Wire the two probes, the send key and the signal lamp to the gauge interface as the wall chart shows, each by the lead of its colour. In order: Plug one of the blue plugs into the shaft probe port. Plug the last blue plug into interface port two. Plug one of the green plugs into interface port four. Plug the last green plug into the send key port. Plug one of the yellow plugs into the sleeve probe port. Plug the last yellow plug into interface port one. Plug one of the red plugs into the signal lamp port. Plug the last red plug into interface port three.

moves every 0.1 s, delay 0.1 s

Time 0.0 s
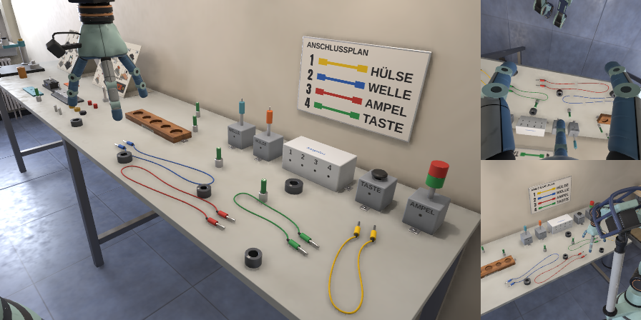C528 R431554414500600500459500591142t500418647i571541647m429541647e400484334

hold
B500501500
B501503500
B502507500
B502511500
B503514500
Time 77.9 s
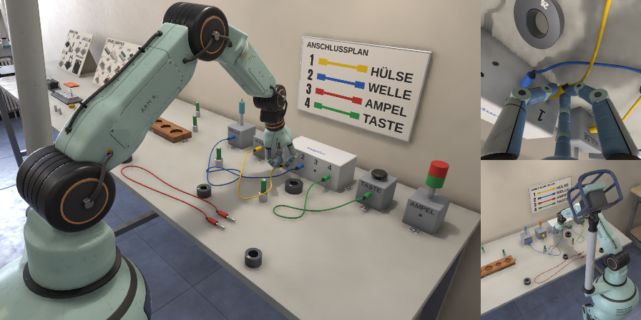C528 R533632494524595521417508556008t500486645i510509644m499509642e475522426

R512503512
R507502506
hold
hold
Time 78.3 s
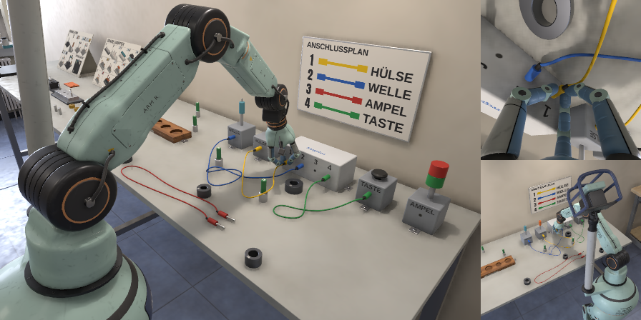C528 R536631497525594523418509556008t500487645i510510644m499509642e476523427

R502502502t500523486i473480478m519484481
R499502499500500500500t500511494i485488490m507492493
R498501498t500498500i502497500m492501502
R496498497t500492502i509502502m485505504
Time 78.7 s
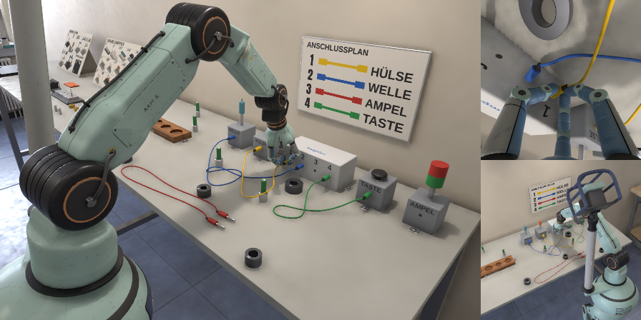C528 R535631497525594522418509556009t500485645i509509644m497509642e475522427

R495494496t500492501i511502502m486505504
R494490495t500491501i515503503m487502503
R495484493t500496501i514503503
R495479492t500499500i512502502
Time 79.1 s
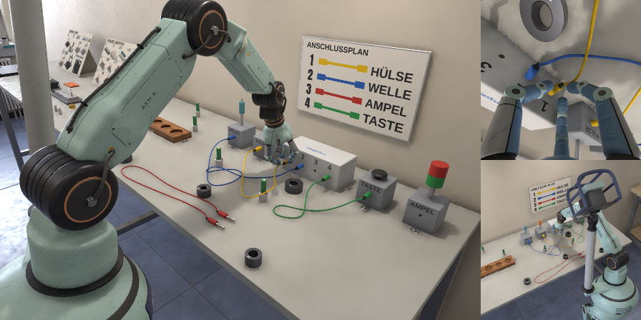C528 R533628495525594523418509556028t500476646i518511646m483512646e474519425

R489477487499505501500i502501500
R481477481498512502500i497499500
R475485475496520504500i495499499
R472494471496527506500
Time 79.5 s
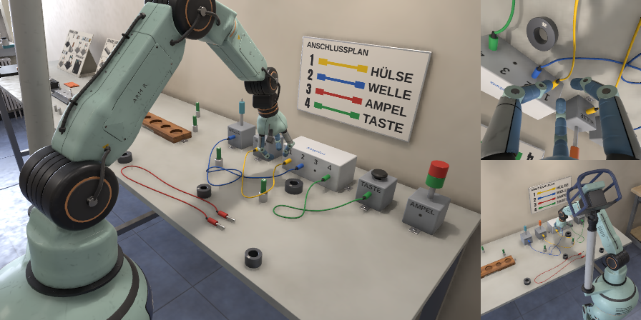C528 R525618486526595516428508569032t500477646i522512647m480511647e467509418

R471500469496530508500
R470501468497531508500i499500500
R470500468498531508500
R470499468498531509500
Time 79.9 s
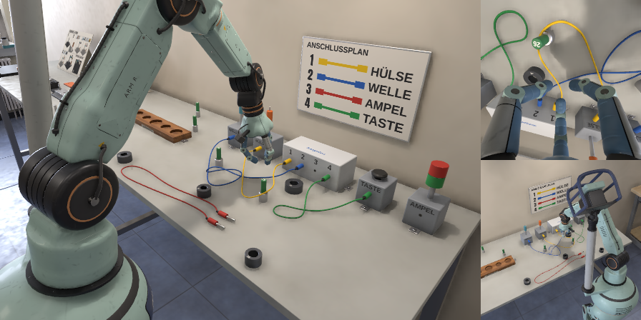C528 R511617473519598502466504594031t500477646i520512646m480511647e462503414

R470500469499531509500
R470501471501531509500
R469501471502531508500
R467501469502529508500
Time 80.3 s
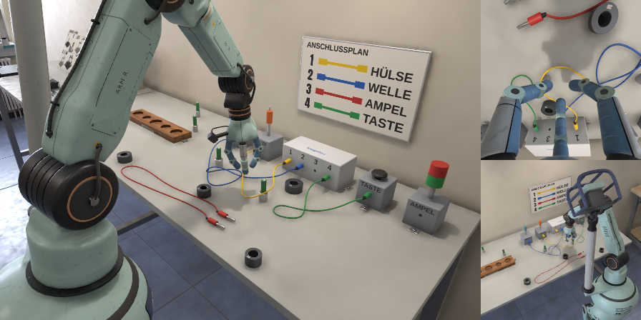C528 R497618460507600498512501599030t500477646i520512647m480511647e457497407

R469501469501521506500
R473500471501513504500
R480499478501506502500
R486499485500502501500
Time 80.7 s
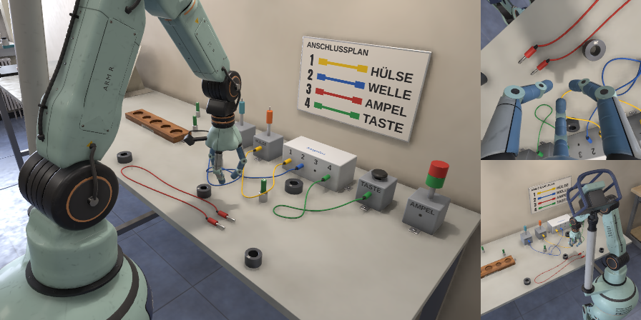C528 R486618449501600500533500594030t500477646i520512647m480511647e453492400

R493499492
R498500498
hold
hold
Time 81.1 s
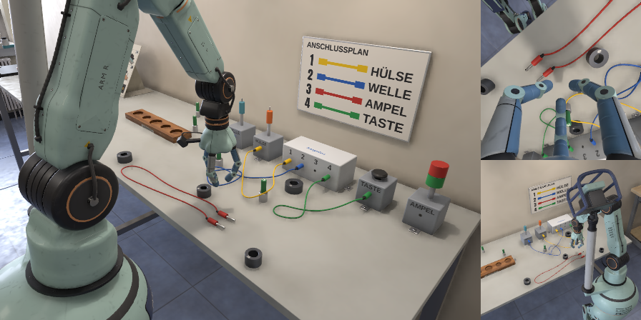C528 R483617446501600500534500594030t500477646i520512647m480511647e450491397

B501499500
B509496500
B520491500
B528487501
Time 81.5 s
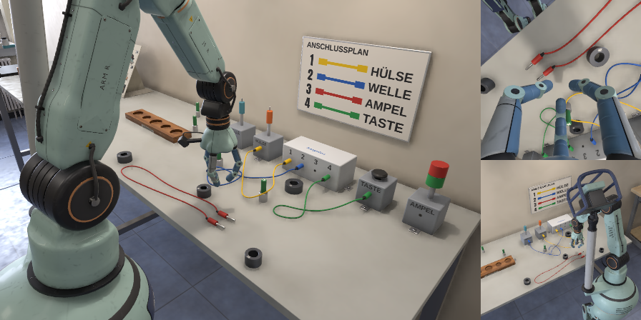C528 R485617446501600500534500594030t500477646i520512647m480511647e452491397

B527487501
B515492500
hold
hold
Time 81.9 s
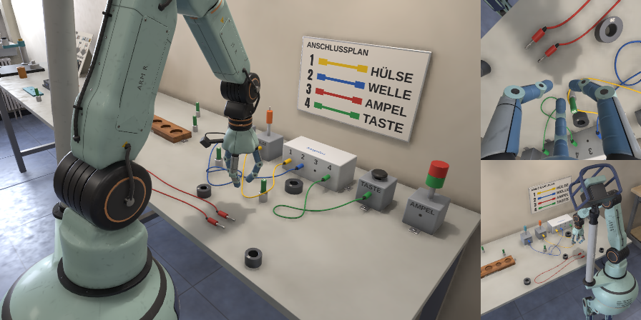C528 R496618446500600500534500594030t500477646i520512647m480511647e463491396

hold
hold
hold
hold
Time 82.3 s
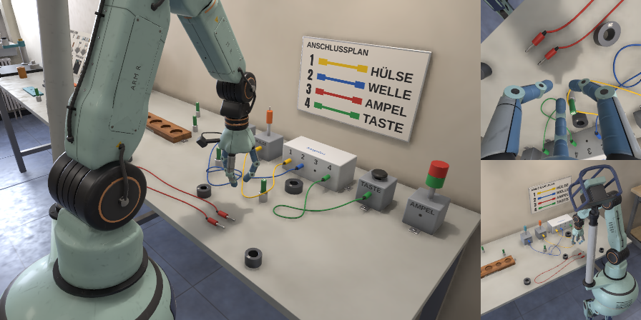C528 R495617446501600500534500594030t500477646i520512647m480511647e463491396

hold
hold
hold
R495506494
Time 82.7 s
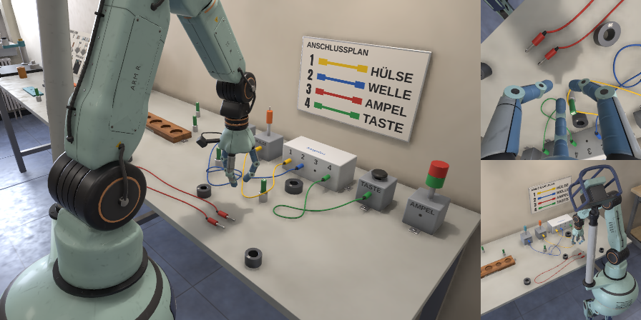C528 R495617446501600500534500594030t500477646i520512647m480511647e463491396

R490512489500501500500
R490512488500506500500
R491511489500511500500
R492510490500514500500
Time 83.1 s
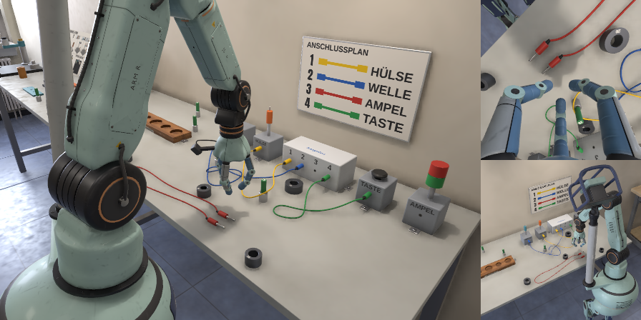C528 R491622441501600500542500591030t500477646i520512647m480511647e462491396

R492509491500516500500
R493508492500516501500
R494507493500514501500
R496510496500510500500
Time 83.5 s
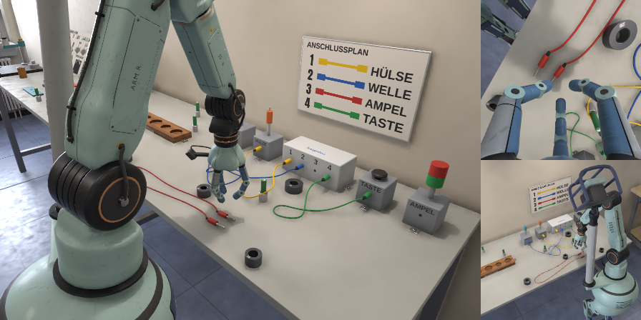C528 R488626438500600500560500580030t500477646i520512647m480511647e463491396

R497514499500505500500
R498513500500502500500
R499509500
R500505499
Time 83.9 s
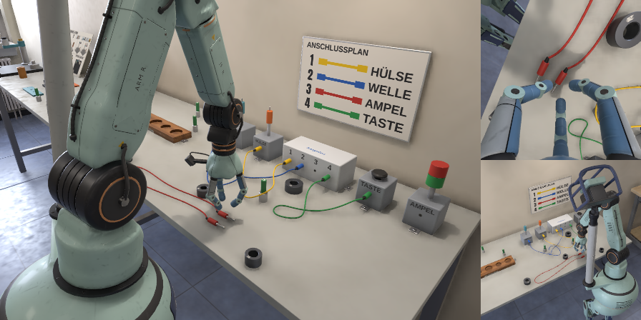C528 R487631437500600500565500576030t500477646i520512647m480511647e465493400

hold
hold
hold
R496508505
R492516509
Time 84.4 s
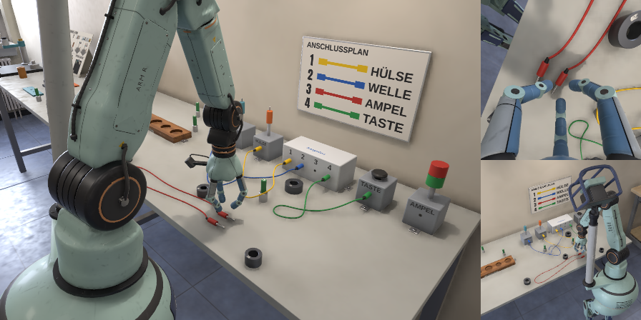C528 R487632437500600500565500576030t500477646i520512647m480511647e466494402

R494516507
R498513503
R500510500
R501507499t500504500i496498500m504498500
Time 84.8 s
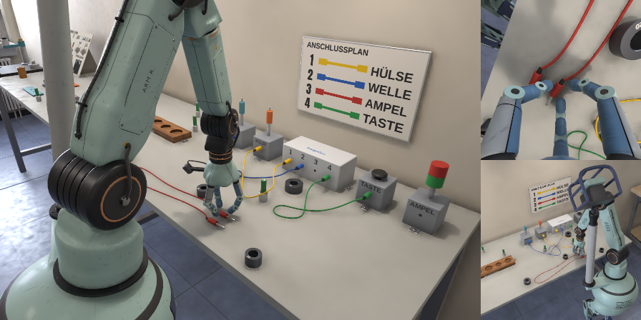C528 R485639440500600499565500576030t500477646i520512647m480511647e469497408

R501505499
R501503499t500504500i496497500m504498500
R500504499t500504500i496498500m504498500
Rt500504500i496498500m504498500
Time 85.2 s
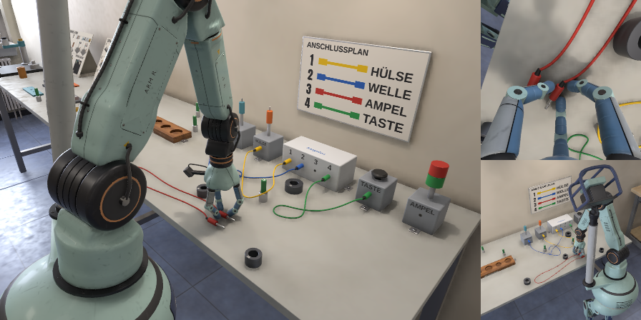C528 R485640439500600500565500576022t500481646i517509646m483510646e469498408

R500505500t500504500i496498500
Rt500499500i496498500m499500500
R501505500t500499500i496498500
Rt500510495i488493493m512492493
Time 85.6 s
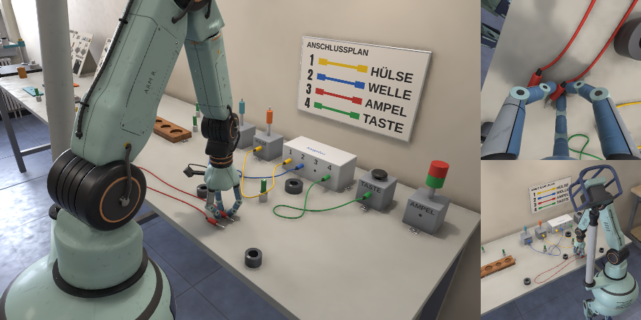C528 R485640439500600500565500576018t500483646i513508646m485509646e469498408

R501505500t500521489i477487483m525486483
Rt500529483i469482473m533481473
Rt500527484i473482475m526483477
Rm523483479
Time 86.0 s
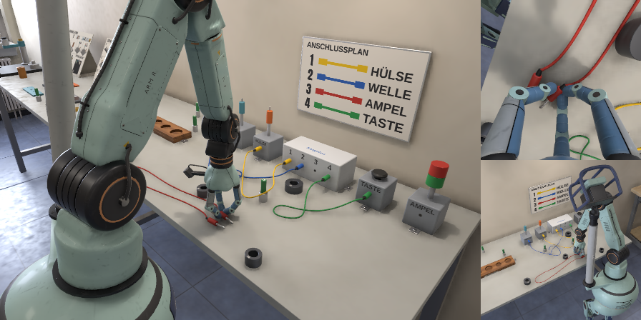C528 R485640439500600499565501576007t500484645i507507643m495507642e470498408

Ri474482477m522483480
hold
R501503501
R501499501
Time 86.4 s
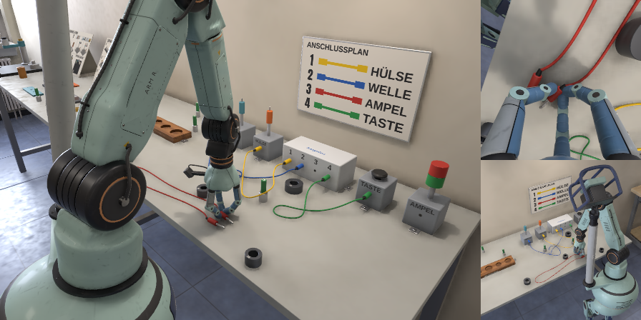C528 R485641439500600499565501576006t500485645i507507643m496507642e470498408

R501495500500500500500
R501490499t500524486i477483479m520484482
R501485499t500518491i483487487m514488489
R504480499500499500500
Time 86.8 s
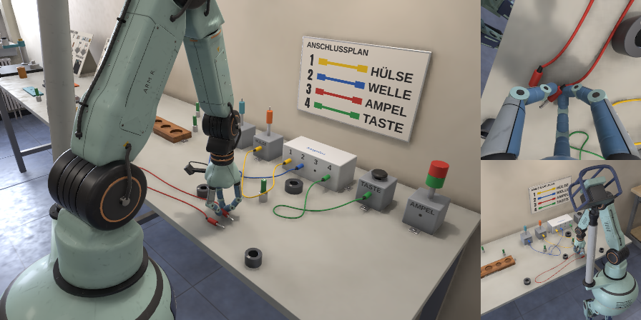C528 R486636439500600499565501576006t500485645i507507643m496507642e468496405

R509474499500498500500
R518467496500495500500t500519490i482487486
R528463493500491500500t500520489i481486484m516486487
R539466491500485500500t500523487i478484481m519485484
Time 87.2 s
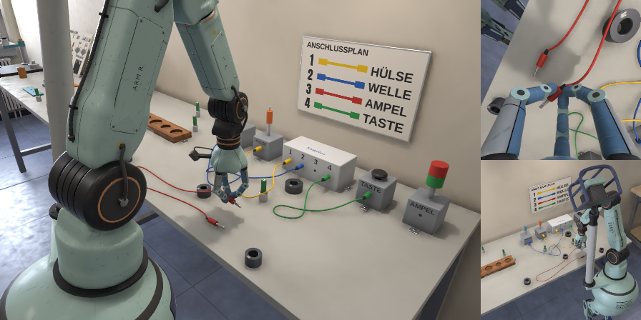C528 R491625438500600500561500579007t500485645i507507644m495507642e464492398

R548471489499480499500t500525484i475482477m522483480
R553479488499476499500t500527484i474482476m523482479
R554485486499474499500
R554491486499474499500
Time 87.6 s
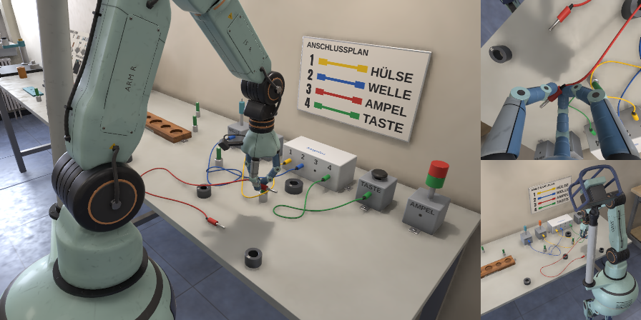C528 R512613432500600500533500594006t500485645i507507644m496507642e464490390

R554494487499474498500
R554498487499474498500
R555501486499474498500
R556502485500474498500
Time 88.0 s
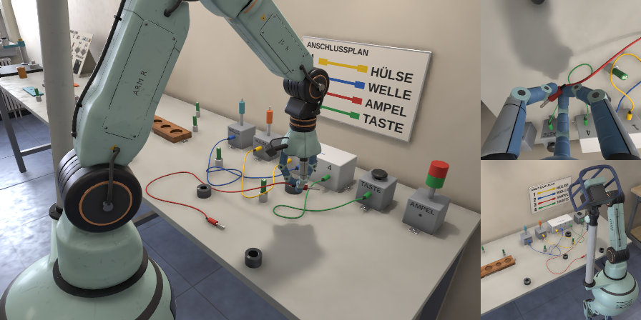C528 R536610425501600500494500600006t500485645i507507644m496507642e474493391

R558503485500474498500
R558504485500474499500
R557505487500474499500
R556507488500474498500
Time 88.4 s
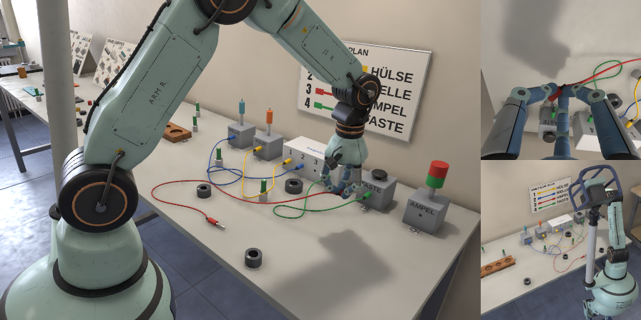C528 R564611417502600501451500587006t500486645i507507643m496507642e492504391

R555510488500474498500
R554516488500476498500
R551522488500480498500
R545529491500485499500
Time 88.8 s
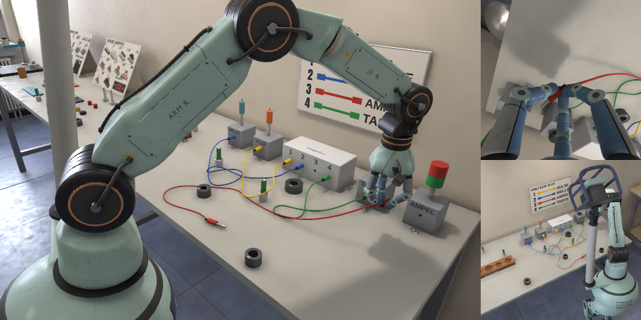C528 R587617411503600502424500565006t500486645i507507643m496507642e508520390

R535532496501490499500
R524528500
R517521503
R511514505500500499500
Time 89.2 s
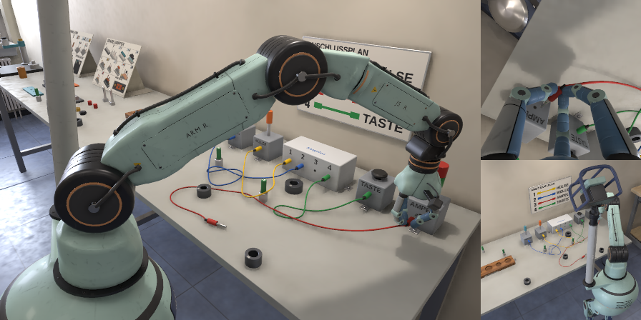C528 R598628410502600504418500558006t500486645i507507643m496507642e516532390

R506509506t500522487i479484482m518485484
R503504504t500519490i482486486m515486488
R501501501500500499500
R500500500
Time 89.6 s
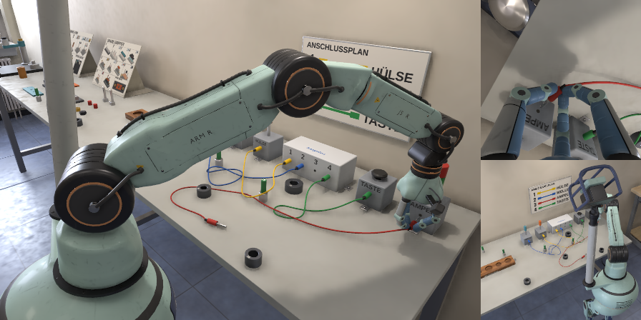C528 R600631411503600503418501558006t500485646i507507644m496507643e519538391

hold
hold
hold
R501500501500499500500
R502500503500498500500
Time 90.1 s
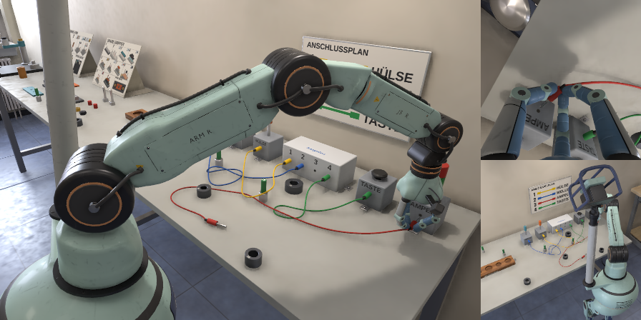C528 R600631411504600503418501557006t500485646i507507644m496507643e519538391

R503500505499497500500
R503499504
R503500503
R503500502
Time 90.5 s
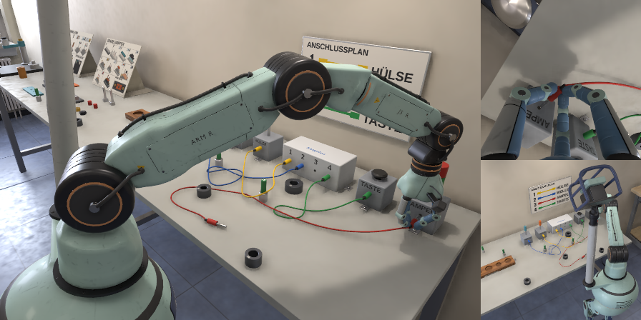C528 R602631413504600503416502555006t500485646i507507644m496507643e520540392

R504501503
R505500503
R504500503
R504500503
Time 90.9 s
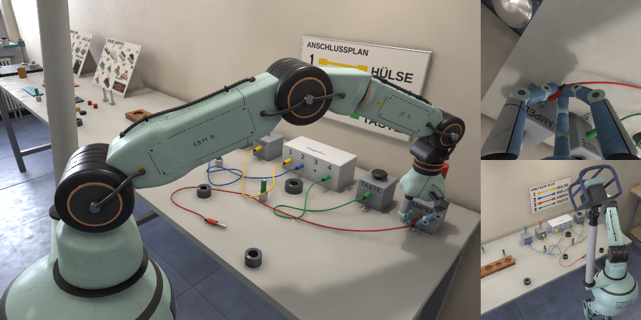C528 R603631414504600503416501555006t500485646i507507644m496507643e520542393

hold
R501500501
hold
hold
R502500502504500497500
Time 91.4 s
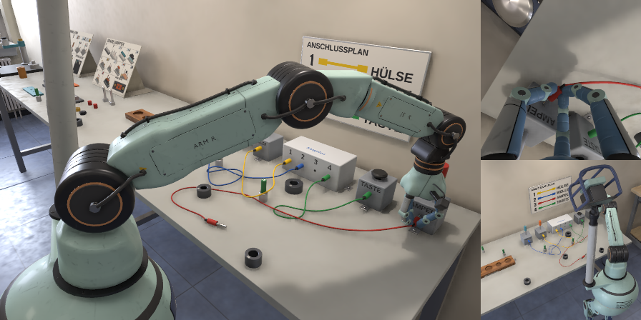C528 R604631415503600503416501555006t500485646i507507644m496507643e521544393

R504500504507500494500
R506500505508501492500t500521488i479485484m517485486
R508501507508501491500t500524486i476483480m519483482
R509501509508500492500t500526483i473482476m522482478
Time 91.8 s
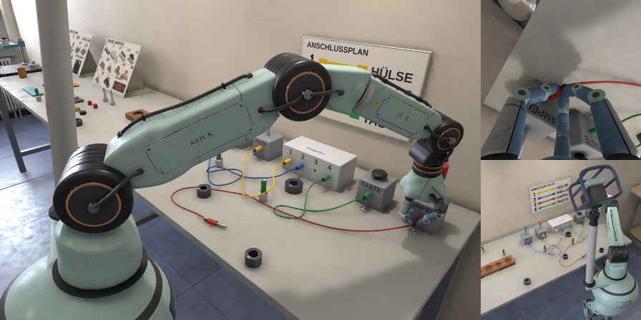C528 R605631416511599510417503556006t500485646i508507644m497508643e519539391

R512500511508500492500t500527483i471480474m522480477
R512501511
R513500512503499497500
R511502511
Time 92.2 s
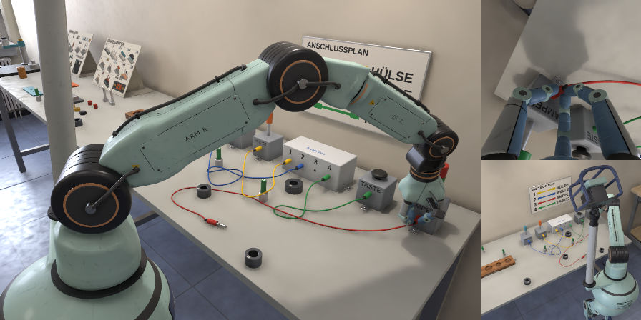C528 R607631418520596518418506556007t500488645i508509644m498510643e518535390

hold
hold
hold
R502501503500500499500t500522486i473481477m521483480
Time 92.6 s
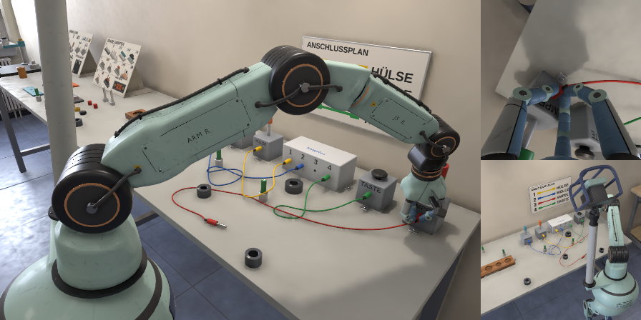C528 R608631419520596519417506556007t500488645i508509645m498510643e518536390

R499501500500500500500t500511494i486488490m509491492
R497500499t500497500i503498499m493500501
R496497498t500491502i510502502m486504504
R496493496t500491502i513503503m487504504
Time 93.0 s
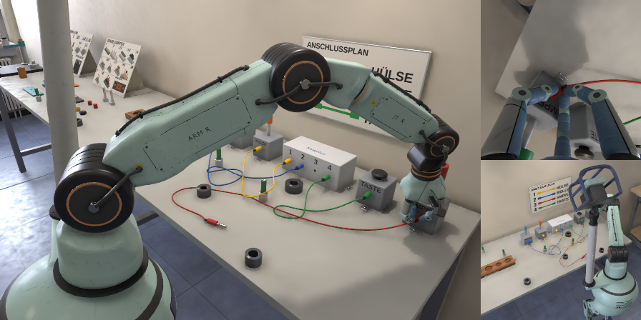C528 R608631419520596519417506556009t500485645i508509644m495508643e517534390

R495489495t500491502i515504504m488503503
R491486495t500496500i514503503
R485484496500500501500t500499500i511502502
R472485498500502501500i501500500
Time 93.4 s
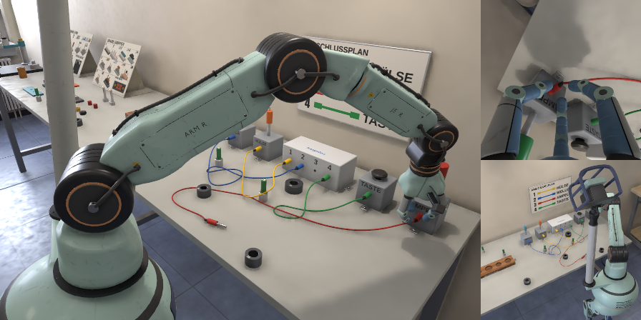C528 R604626417520596520417506556032t500476647i523512647m481512647e514527389

R459488501499505501500t500501500i497499499
R448492504499512502500i495499499
R443496506498518503500
R441498506497522504500
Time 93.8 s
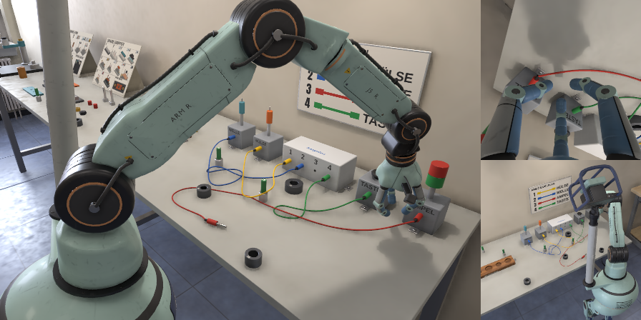C528 R585621418521597516426505567031t500477647i521512647m480512647e500511390

R442500506497525505500
R443503505498527505500
R445505504498528505500
R446505505499528506500
